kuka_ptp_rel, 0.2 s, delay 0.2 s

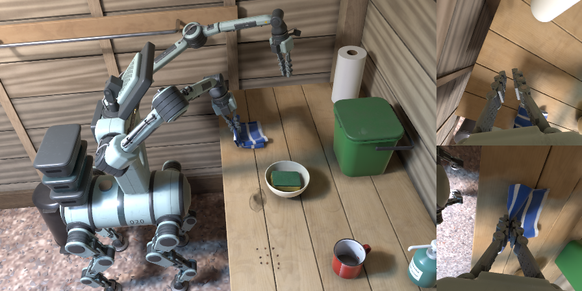R joints 139 12 -122 106 -63 60 -15, 508 24 886, 29 1 -96, 95 5 30, 3. L joints 119 21 -115 40 -65 92 -125, 741 249 988, 19 0 -98, 63 -77 12, 16. Torso joints 235. Camera 454 -1218 1935, -1 74 -67, 100 -4 -7

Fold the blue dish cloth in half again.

R: PTP_REL {A1 0.00, A2 -0.07, A3 -0.03, A4 0.07, A5 0.01, A6 0.02, A7 0.20}
R: GRIP(2.1)
